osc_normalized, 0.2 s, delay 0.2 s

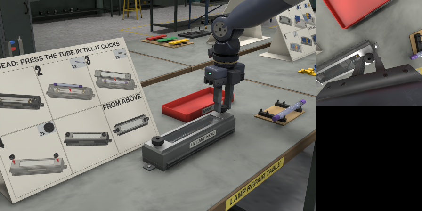R 433 -278 927, 0 0 -100, -78 -62 0, 29. Base. Camera 548 700 1316, 7 -93 -37, -100 -7 0

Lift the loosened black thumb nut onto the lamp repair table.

[-0.034, -0.010, 0.090, 0.000, 0.000, -0.215, 1.00, 0.000, 0.000, 0.000]
